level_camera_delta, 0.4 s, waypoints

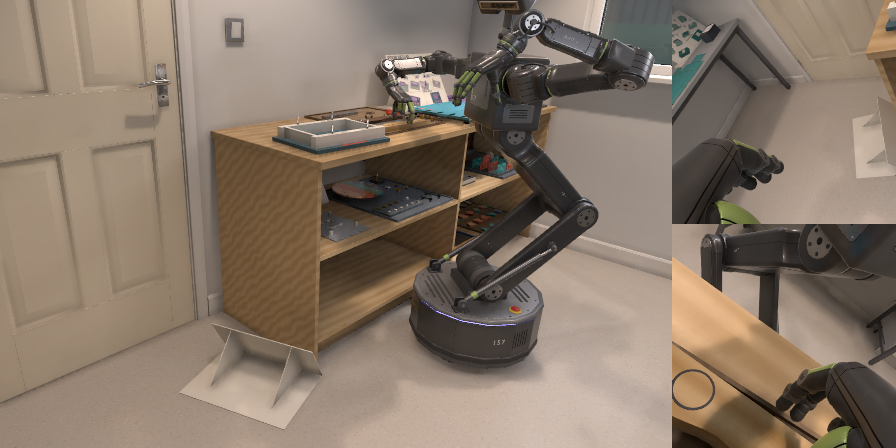R 293 391 2214, 0 100 1, 69 1 -72, 68, tips 15 5 124, 24 88 125, 6 88 125, -10 40 66, -21 39 59. L 385 196 1421, 0 100 0, 99 0 12, 96, tips 15 12 123, 21 -106 124, 4 -106 125, -13 -107 122, -28 -104 102. Base. Camera 1254, 1 37 93, 100 -3 0

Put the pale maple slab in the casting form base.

R500514500500500500499t500500500i500500500m500500500r500500500l501500499 L500500500500500500500 B500500500
